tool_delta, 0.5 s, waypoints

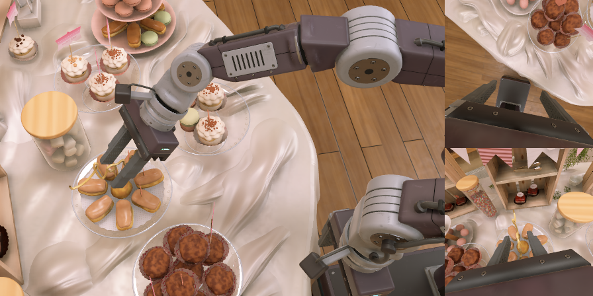R -173 806 409, -57 76 -30, -47 0 89, 43. L 198 754 201, 0 100 0, -18 0 98, 110. Camera 974, 2 87 49, 100 -3 0

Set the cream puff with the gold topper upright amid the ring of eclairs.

R503500487500500500517 L500500500500500500500
